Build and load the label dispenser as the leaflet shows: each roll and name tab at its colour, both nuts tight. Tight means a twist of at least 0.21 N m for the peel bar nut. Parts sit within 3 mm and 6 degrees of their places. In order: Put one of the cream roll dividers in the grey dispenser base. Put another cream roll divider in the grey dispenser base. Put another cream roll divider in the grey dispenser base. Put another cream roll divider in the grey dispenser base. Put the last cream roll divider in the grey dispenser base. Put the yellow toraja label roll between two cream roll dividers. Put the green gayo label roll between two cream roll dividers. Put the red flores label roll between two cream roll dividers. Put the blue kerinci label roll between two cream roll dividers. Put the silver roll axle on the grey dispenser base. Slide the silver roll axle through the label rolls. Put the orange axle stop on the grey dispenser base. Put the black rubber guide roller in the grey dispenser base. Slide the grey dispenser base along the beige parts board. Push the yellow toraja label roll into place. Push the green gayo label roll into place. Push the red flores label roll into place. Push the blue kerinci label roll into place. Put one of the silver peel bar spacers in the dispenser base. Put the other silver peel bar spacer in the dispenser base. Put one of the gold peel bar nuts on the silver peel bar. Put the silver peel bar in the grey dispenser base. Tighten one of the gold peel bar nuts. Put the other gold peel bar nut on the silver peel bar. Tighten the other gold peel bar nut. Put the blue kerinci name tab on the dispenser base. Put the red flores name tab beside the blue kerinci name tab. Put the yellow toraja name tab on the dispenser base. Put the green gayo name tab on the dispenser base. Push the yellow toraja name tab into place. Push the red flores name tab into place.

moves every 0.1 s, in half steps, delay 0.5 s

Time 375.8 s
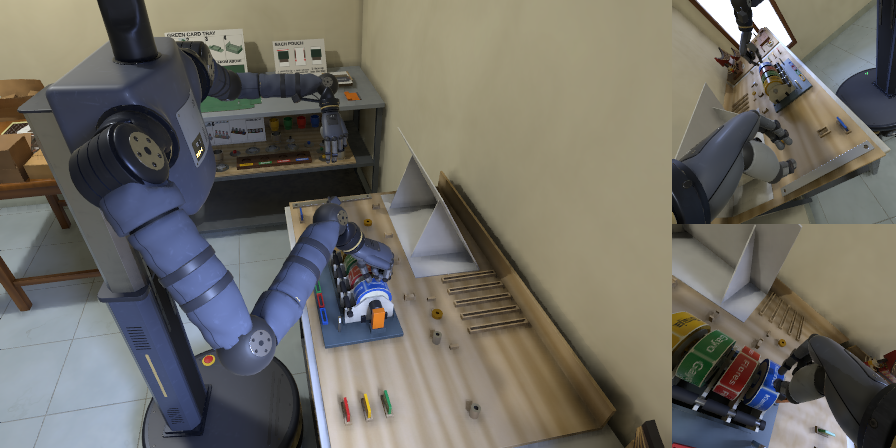C538 R522685431500600500599500511000t515536624i516558625m506544574r490540566l479539559e463646356 L495673557500600500481500598021t515471625i524435626m506435626r490460566l479461560e417620573

R500512500
R498510501
R497508503t500499500
R498506505
Rt501499500
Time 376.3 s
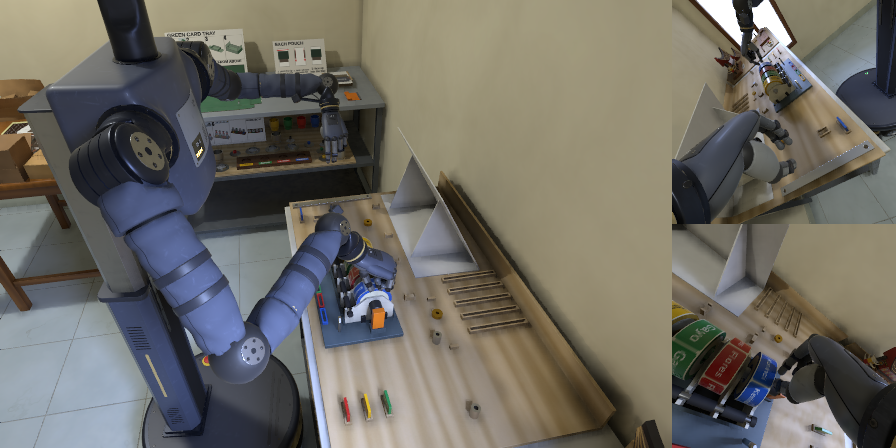C538 R523688427500600500599500511000t515536624i516558625m506544574r490540566l479539559e461645352 L495673557500600500481500598021t515471625i524435626m506435626r490460566l479461560e417620573

R499500503
R500500504
R500500504
Rt500501500
R501500502
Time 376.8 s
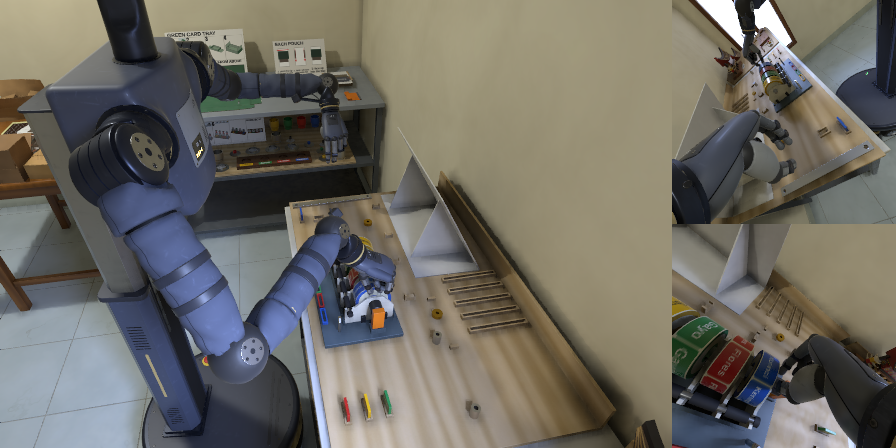C538 R522690427499600500599501511000t514535624i516558625m506544574r490540566l479539559e460645352 L495673557500600500481500598021t515471625i524435626m506435626r490460566l479461560e417620573

hold
hold
hold
R501496497
R502492495
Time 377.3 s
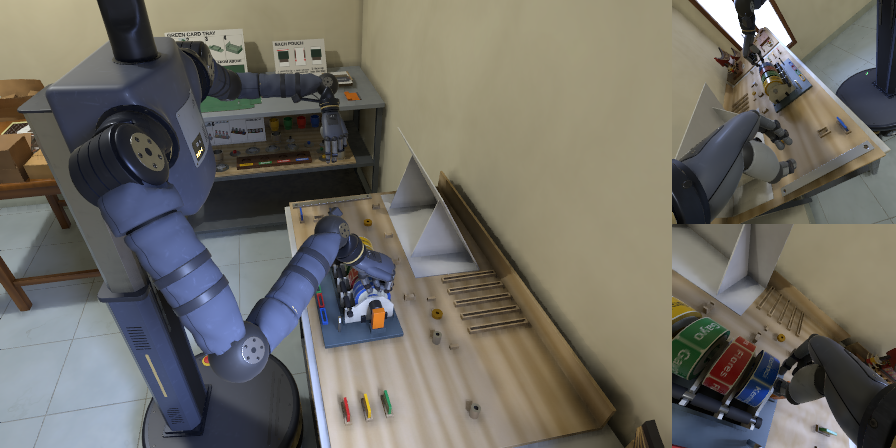C538 R522690428499600500599501511000t515535624i516558625m506544574r490540566l479539559e460646353 L495673557500600500481500598021t515471625i524435626m506435626r490460566l479461560e417620573

R505486491
R507484491
R506488493
hold
hold
hold
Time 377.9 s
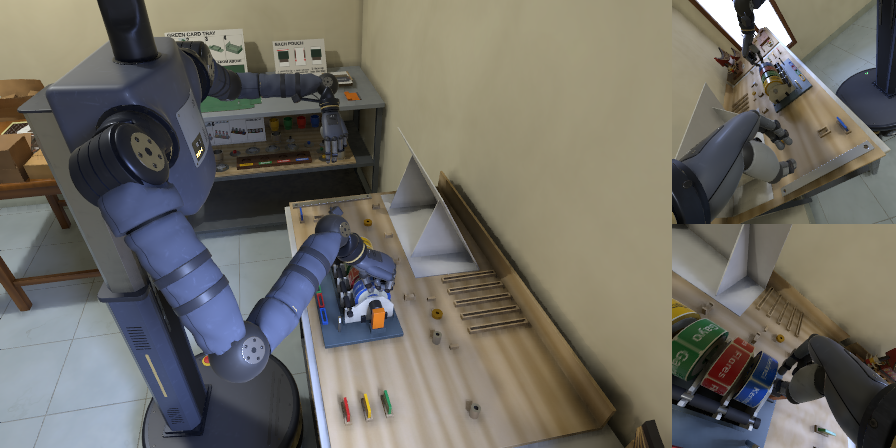C538 R523689428500600500599500511000t515536624i516558625m506544574r490540566l479539559e460645353 L495673557500600500481500598021t515471625i524435626m506435626r490460566l479461560e417620573

R521494487499494498500t500491500i499509500
R544488476499486498500t500485500i499515500
R561492469500480500500t500486500e527466476
R568504472500476500500
R573518472502474499500
R571528473502472499500
